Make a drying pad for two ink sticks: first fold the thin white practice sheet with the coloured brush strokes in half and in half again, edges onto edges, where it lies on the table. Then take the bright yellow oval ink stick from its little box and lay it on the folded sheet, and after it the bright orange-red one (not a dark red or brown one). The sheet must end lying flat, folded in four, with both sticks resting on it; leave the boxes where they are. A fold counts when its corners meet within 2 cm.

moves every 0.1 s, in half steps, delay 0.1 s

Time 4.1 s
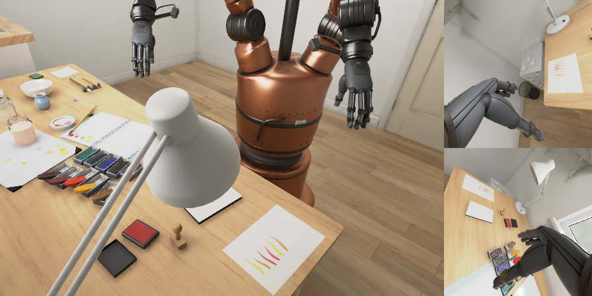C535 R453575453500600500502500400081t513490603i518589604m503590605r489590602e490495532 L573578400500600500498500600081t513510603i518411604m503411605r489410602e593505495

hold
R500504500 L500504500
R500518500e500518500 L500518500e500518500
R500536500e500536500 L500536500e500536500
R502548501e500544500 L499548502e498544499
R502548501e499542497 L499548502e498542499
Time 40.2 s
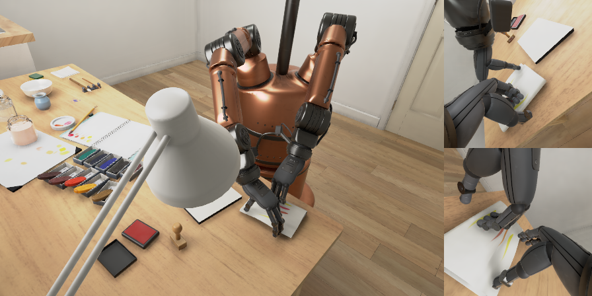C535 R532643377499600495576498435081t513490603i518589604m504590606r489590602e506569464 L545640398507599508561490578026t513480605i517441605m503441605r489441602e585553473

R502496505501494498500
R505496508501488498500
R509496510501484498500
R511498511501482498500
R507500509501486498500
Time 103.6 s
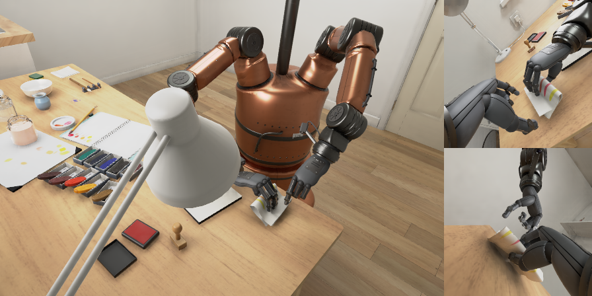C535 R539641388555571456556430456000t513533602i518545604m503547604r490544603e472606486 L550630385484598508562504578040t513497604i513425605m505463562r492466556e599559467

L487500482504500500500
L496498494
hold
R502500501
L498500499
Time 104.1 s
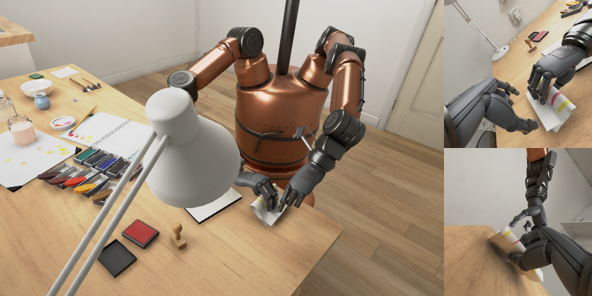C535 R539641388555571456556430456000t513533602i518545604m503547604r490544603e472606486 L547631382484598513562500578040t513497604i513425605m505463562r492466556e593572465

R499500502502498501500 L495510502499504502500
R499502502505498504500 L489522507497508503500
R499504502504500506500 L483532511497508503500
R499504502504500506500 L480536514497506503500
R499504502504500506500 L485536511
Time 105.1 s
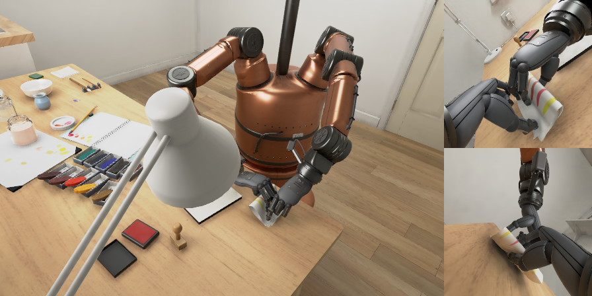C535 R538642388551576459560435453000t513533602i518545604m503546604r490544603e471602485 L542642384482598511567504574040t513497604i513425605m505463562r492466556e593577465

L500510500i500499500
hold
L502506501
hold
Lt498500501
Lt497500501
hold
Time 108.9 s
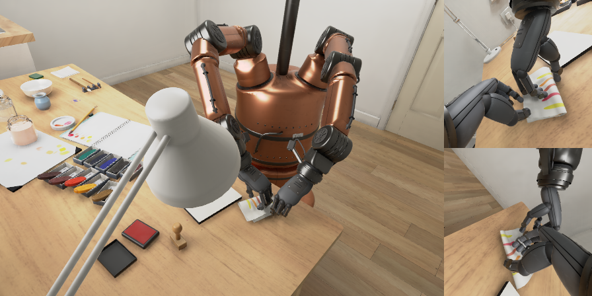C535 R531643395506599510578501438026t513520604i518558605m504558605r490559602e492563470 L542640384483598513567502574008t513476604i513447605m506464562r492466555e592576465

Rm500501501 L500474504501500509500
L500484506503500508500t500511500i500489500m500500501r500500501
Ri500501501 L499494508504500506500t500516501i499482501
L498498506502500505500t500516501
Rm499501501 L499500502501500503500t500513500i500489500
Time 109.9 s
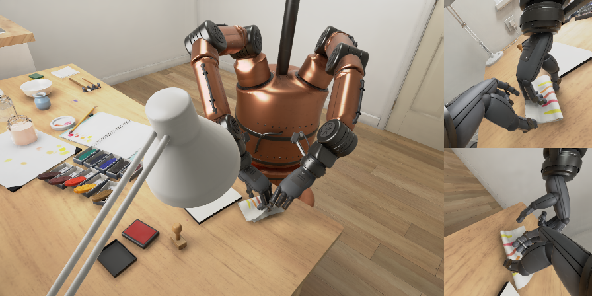C535 R531643395506599509578501438026t513520604i518559605m503558605r490559602e492563470 L542636386477596515567505574035t513494605i513428605m506464562r492466556e595572465

R501506503500498500500 L514498508500502500500t500491500i500512500
R503504503500496500500m500503501 L514500508t500491500i500505500
R507504503502492501500 L515500506499502497500t500492500i500505500
R511504504502490501500 L515500506499502497500t500499499i500504499
R513504505500486500500i500500501m500504502 L514500508t500496498i501509498m500500499r500500499
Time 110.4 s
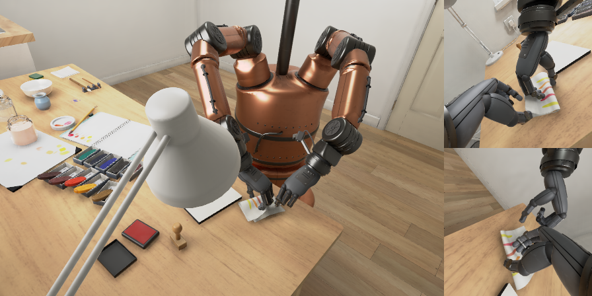C535 R532644395505599509581501442026t513520604i518559605m503557605r490559602e492564470 L546636388478596515568504573014t513480605i513443605m506464562r492466556e599567465

R515504506500484500500 L514498508500502500500t500498500i500501500m499500500r500500499
R516504504502484501500 L512498507t500493499i500503499m500500499
R516504504502486501500m500504502 L511500506500502500500t501491499i501505499m500500497r500500497
R511506504502488501500m500505502 Lt500499501i500499501m500500501r500500501
R509506504502490501500 L502500501t499500500i500500501m500500501r500500501
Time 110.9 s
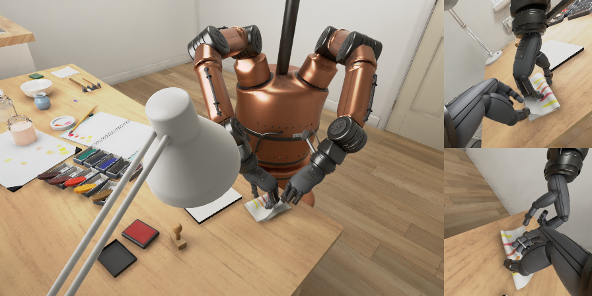C535 R535643396504599510588501452026t513520604i518558606m503558605r490559602e494566469 L549636390478596515569504572003t513473603i514449604m505464560r492466554e602565465

Lt499503501i499496501m500500502
R505506504
R503506503500498500500m500506502
Lt500501500
Ri500500499
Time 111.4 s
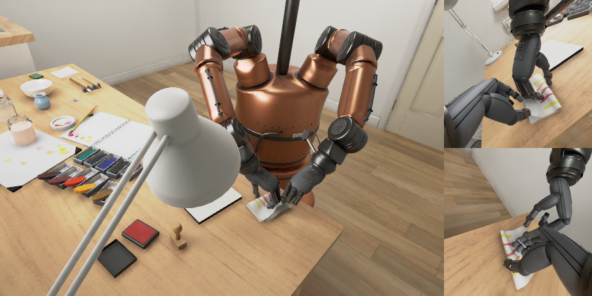C535 R536644396504599510589501455026t513520604i518559605m503558605r490559602e495567468 L549636390478596515569504572009t512476604i513445605m505464562r492466555e602565465

Rm500506502
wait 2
Rm500507502 L501504498497502501500t500499500i500501500
L499510497495504502500m500500499
L498516499497504503500t500498500i500502500m500499500
L497518501499504502500i500501500m500500499
L500518500t501500500m500500501
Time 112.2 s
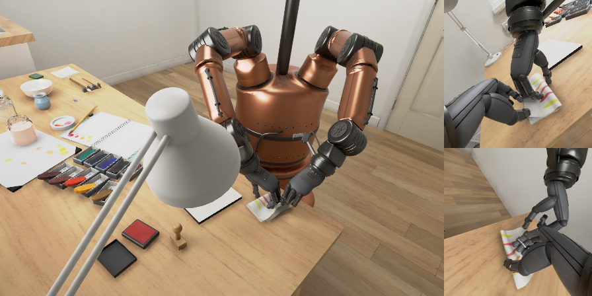C535 R536644396504599510589501455026t513520604i518559605m503558605r490559602e494567468 L548638389477596513571507570007t512475604i513446605m505463562r492466555e603566464

Ri500500501 L500518500t500499500i500501500m500501500
L500516500m500500499r500500499
L500512500
L500510500t500499500i500501500
Rm500507503 L500510500
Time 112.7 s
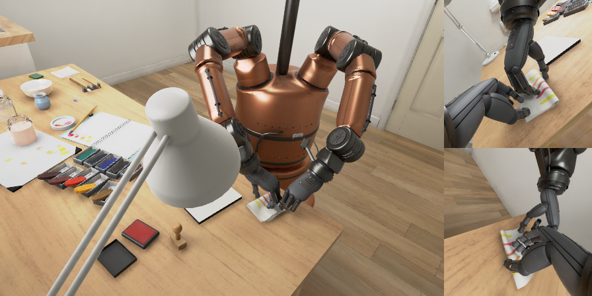C535 R536644396504599510589501455026t513520604i518559606m503559605r490559602e494567468 L548643389477596514571507570005t513473604i513447605m505463561r492466554e603570464

L500508500t500499500
L499510502i500501500
R504506501
hold
Ri500499499
Rm500507502
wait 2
R500496504502500501500
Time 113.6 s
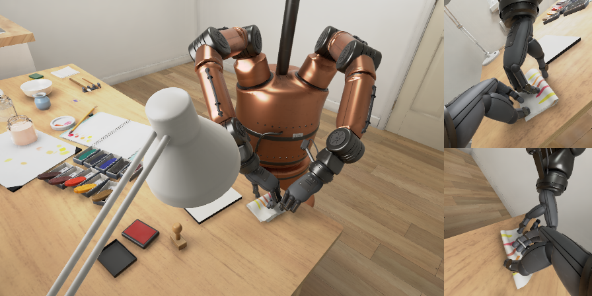C535 R536643396504599510589501455026t513520604i518558605m503559605r490559602e495567468 L549643389477596513571507570004t513473604i513448605m505463561r492466554e603571464

R500486506504504501500i500501500
R502486507504514501500 L497510501
R502492505503524503500m500500499
R500496504503530503500m500495498
R500496504505532504500m500494498 L499510502
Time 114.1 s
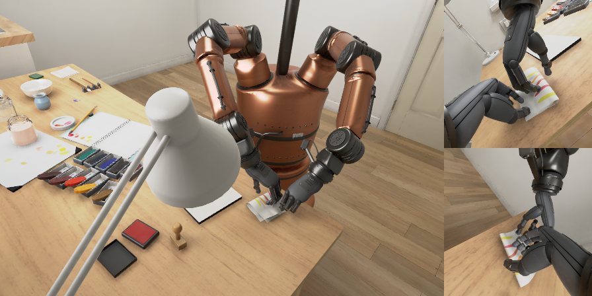C535 R536641398504599512581504441029t513520604i518559605m503563606r490559602e494560470 L548643389477596513571507570004t514473604i513449605m505463561r492466554e603571464

R500496506505532504500
R502496507504532506500
R500498504504532506500
R500496504503530503500
R499498504503522503500
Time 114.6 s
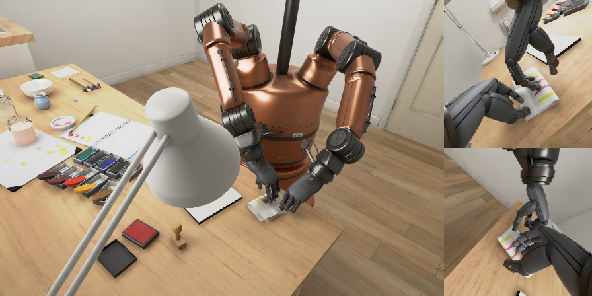C535 R536640400504599515559510420027t513520604i518559605m503559605r490559602e499550472 L549643389477596513571507570004t514472604i513449605m505463561r492466554e603571464

R499500504503514503500
R499502504502508501500
R497506507
R495508509
R495508509
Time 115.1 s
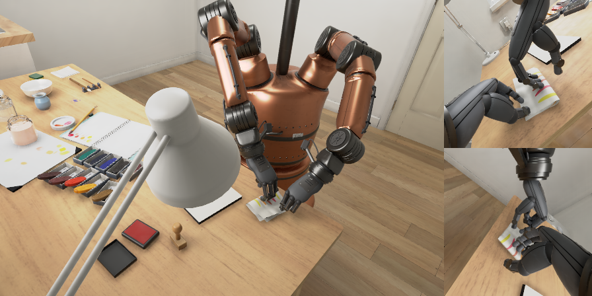C535 R536641402504599516553511416027t513520604i518559605m503559605r490559602e500548473 L548643389477596513571507570004t514472604i513449605m505463561r492466554e603571464

R495510507m500499500
R496510505
R497512503m500498500
R497514501
Ri500499501m500497500
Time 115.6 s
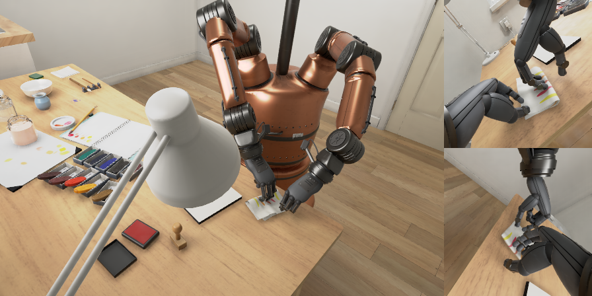C535 R535643403504599515554511416027t513520604i518559605m504560605r490559602e499548473 L548643389477596513571507570002t514471604i513449605m505463561r492466554e603571464

hold
hold
hold
R497494501r500501501
R494480500502502501500
R477478487502508501500
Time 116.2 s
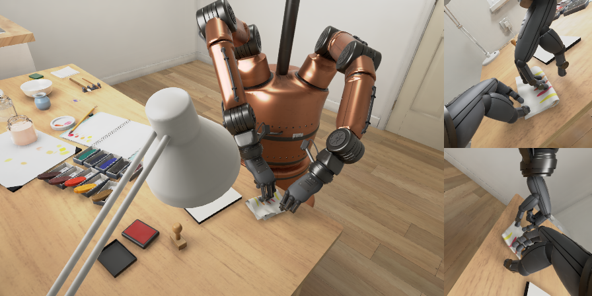C535 R535642403504599515553511416026t513520604i518559606m504558606r490559602e499547473 L548643389477596513571507570002t515471604i513449605m505463561r492466554e603571464

R464484476500514500500i500500499m500501499
R465498478500514500500m500501500
R476508489500508500500
R486512497
R494512504
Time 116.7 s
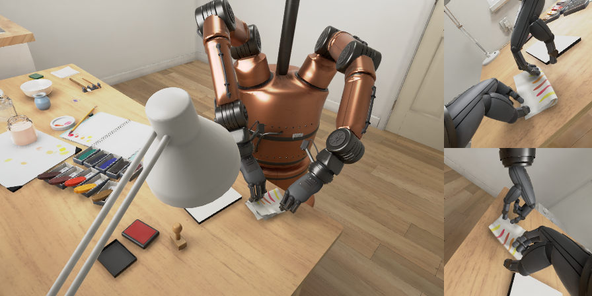C535 R527640399505599515546511412026t513520604i518558605m503558605r490560603e498548473 L548643389477596513571507570002t515471604i513449605m505463561r492466554e603571464

R498512506
R498512506
R497514503
R497516501
hold
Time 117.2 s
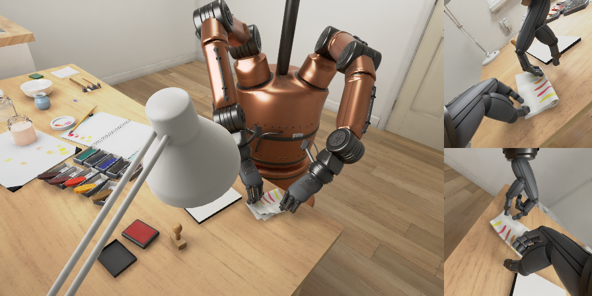C535 R527643400505599515546511412026t513520604i518558605m504559605r490560603e497549473 L548643389477596513571507570002t514471604i513449605m505463561r492466554e603571464

hold
Ri500501501m499501501r500500499
hold
R497508503
R497496503
R501484503
R522478508
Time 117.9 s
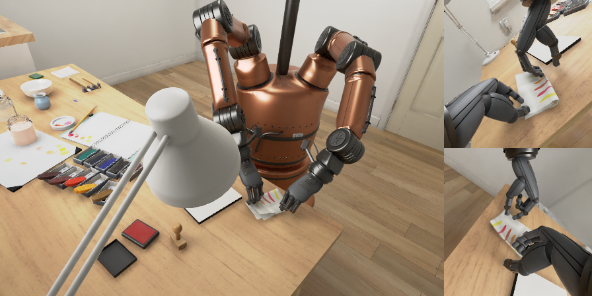C535 R527643400505599515546511412027t513520604i518559606m503559605r490559602e497549473 L548643389477596513571507570002t515471604i513449605m505463561r492466554e603571464

R547478516
R561486521499502502500
R560496523
R540506517
R521514512
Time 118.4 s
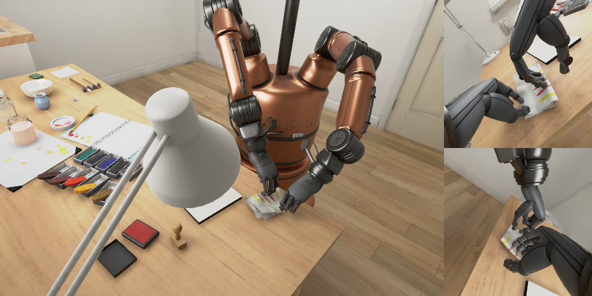C535 R540639405505599515545511411027t513520604i518559606m503559606r490559602e506542474 L548643389477596513571507570002t515471604i513449605m505463561r492466554e603571464

R508516507
R500512504
R496510505
R498510506m501499500
R499514504i500499499
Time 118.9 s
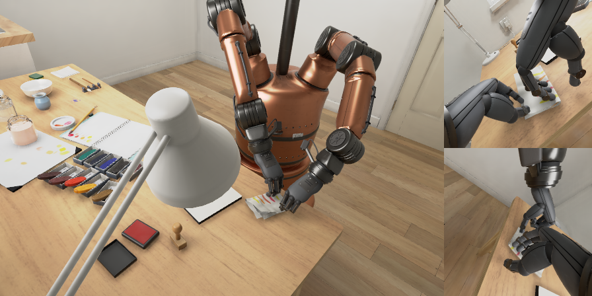C535 R541642407505599515545511411027t513520604i518559606m503560606r490559602e506543474 L548643389477596513571507570002t515471604i513449605m505463561r492466554e603571464

R499516502
R499514504
Rm500499500
hold
hold
R499510504 L500494500t498503501i500499500m500500501r500500501
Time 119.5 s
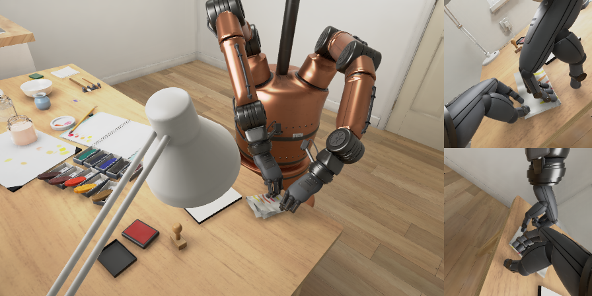C535 R541643406505599514545510411026t513520604i518558605m504559604r490559602e505543473 L548643389477596513571507570002t515471604i513449605m505463561r492466554e603571464

R499508504m500499501r500500501 L501478498t498509501i499492500
Ri500500501 L504456495t498516500i499486500
R499506504i500501501m500500502 L511442500498500499500t499516500i499485500m500500501
L533440515497494497500i500490500
L557448530496488494500
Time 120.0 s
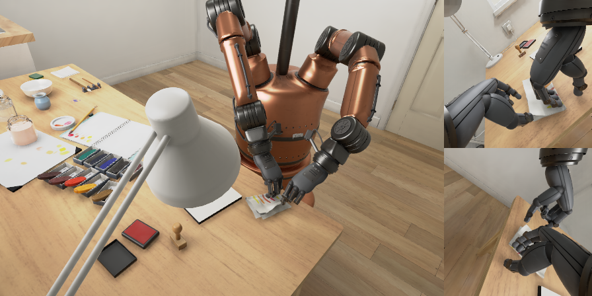C535 R541643406505599514545510411026t513520604i518558605m504558605r490559602e506543473 L552632390478597512570507571027t512488605i512433605m505463562r492466555e606560466

Rm500501501 L572454542494484493500
Ri500501500 L574460547493484491500
R497508501502498501500 L576464548493484491500
R496508499502496501500 L578466549493484491500
R496506494502494501500i500502500 L576466548495484492500
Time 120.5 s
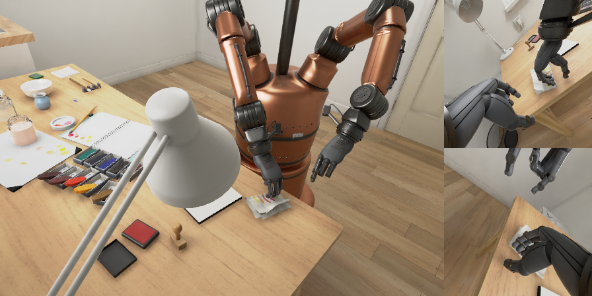C535 R541643406505599514546510412026t513520604i518558605m504558605r490559602e505543473 L570622401483599503560508580029t512490605i513432605m505463563r492466555e619539475

R495506490503492499500m499502501r499501500 L570466546495486492500
R494506481503488499500 L561470538495488492500
R494506476502484501500m499504502 L552476532496488494500
R495506473500482500500r500502500 L540484524498490495500
R495506473500482500500 L526488516
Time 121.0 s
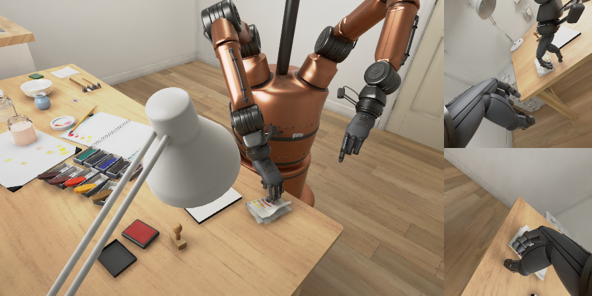C535 R540643401503599515557511418025t513520604i518559605m503556605r489559602e502550471 L589614412491599495549509587029t512490605i513432605m505463563r492466555e630524490

R494508472500482500500m500505502 L512494507501498498500
R492508471502482501500m500506502
R494508472502482501500m499507502r500499500
R495508474501484498500 L498500499
R495508479501486498500i500501501m499508502
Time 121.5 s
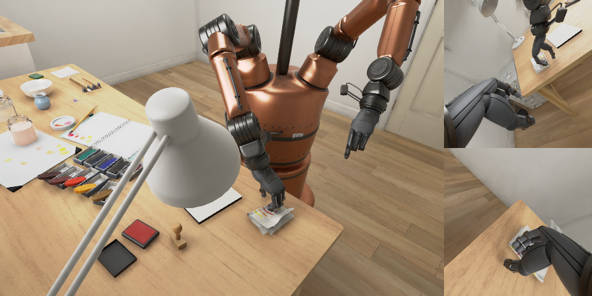C535 R539643394501599515569511429025t513520604i518559605m503556605r489560602e502560467 L590613413491600495548508587029t512490605i513432605m505463563r492466555e630523491

R494508483502488501500
R495508490m500509503
R497508492500496500500
Rm500509503r501499500
hold
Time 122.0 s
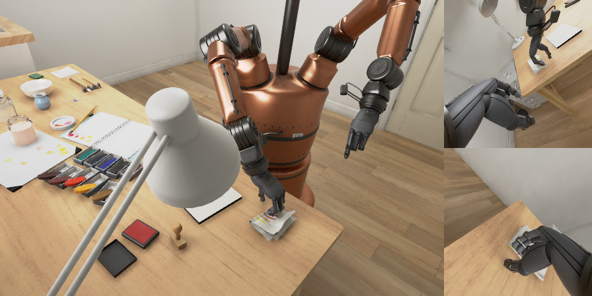C535 R538643391500599515574510433026t513520604i518559606m504557605r489559602e502564466 L590613413491600495548508587029t512490605i513432605m505463563r492466555e630523491

Rm499509502
Ri499500499
hold
Rr499500500
Rm500509503 L501500498
hold
Ri501499500
Rr500501500
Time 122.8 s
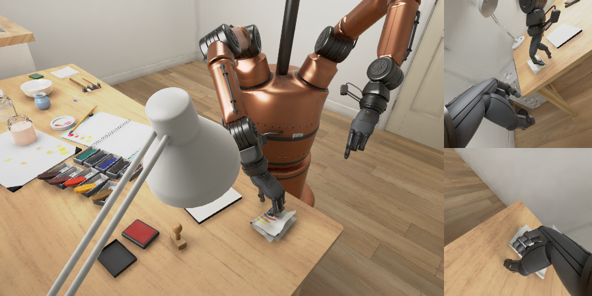C535 R538643391500599515574510433026t513520604i518558605m504559605r489559602e502564466 L590613413491600495548508587029t512490605i513432605m505463563r492466555e630523491

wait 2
R500504500
R500498500m499509503
R502488501m499508503
R502474501m499505502
R500454500
R498440499497504501500m500495498
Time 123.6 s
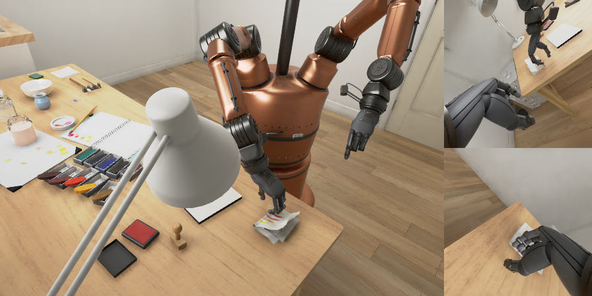C535 R538640391500599515574511433030t513520604i518558605m503566608r489560602e503562466 L590613412491600495548508587029t512490605i513432605m505463563r492466555e630523491

R494448500494516500500m501493497
R487462499489524500500m501494498
R485472499487526499500
R489478500487524499500m500498500
R491482501491518501500
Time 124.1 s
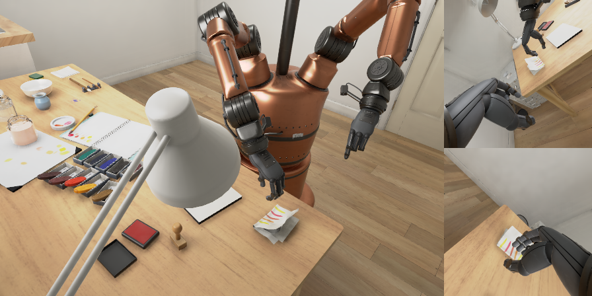C535 R535628390502600507561504421027t513520604i518558605m503560606r489560602e501547473 L590613413491600495548508587029t512490605i513432605m505463563r492466555e630523491

R494486500494512500500
R496494500496508499500
hold
R500498500
hold
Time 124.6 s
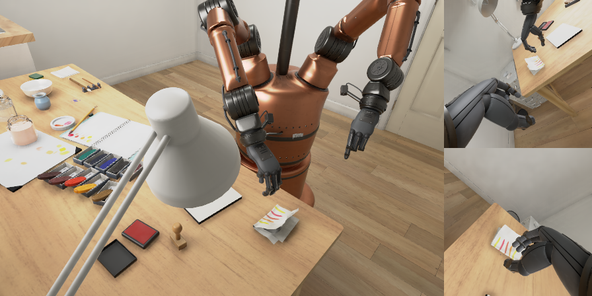C535 R534626390503600503554501416026t513520604i518558605m503558606r489560602e501544474 L590613412491600495548508587029t512490605i513432605m505463563r492466555e630523491

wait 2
Ri500502501m500500499
Rt500493501i499509502m500493495r500495498
Rt500482501i497520501m501482481r501484488
Rt500474500i496524499m501481468r502475472
Rt500477498i496521497m501488468r502481463
Ri498512497m500495479r501491470
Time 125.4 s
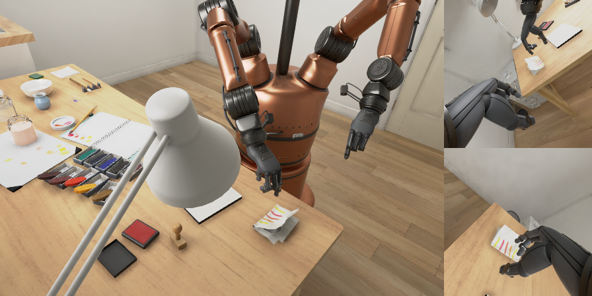C535 R534626390503600503554501416043t512503606i516578607m504541586r490542589e501544474 L590613412491600495548508587029t512490605i513432605m505463563r492466555e630523491

Ri498504498m501498492r501499482
Rm500499495r500500493
Rr500500496
R498504493501502503500i500501500
R496512483504506506500
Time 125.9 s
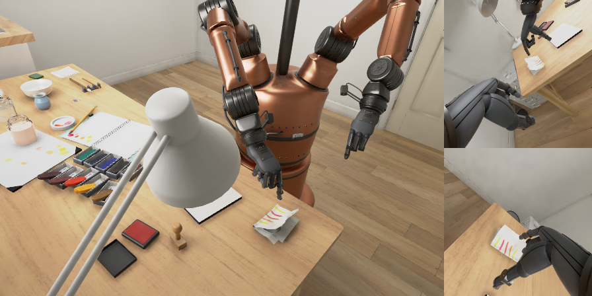C535 R534626390503600503554501416060t512490603i513588604m505536563r492534557e501544474 L590613412491600495548508587029t512490605i513432605m505463563r492466555e630523491

R495520474506508507500
R493524467507512509500
R492530469505512508500
R497534475503508508500
R498538482502506505500
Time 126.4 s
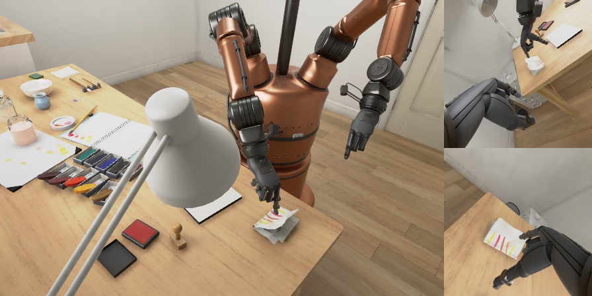C535 R532632383496600509546509412060t512490603i513589604m505536563r492533555e510553467 L590613412491600495548508587029t512490605i513432605m505463563r492466555e630523491

R502542488
R504538495
R503528497
R503516499
hold
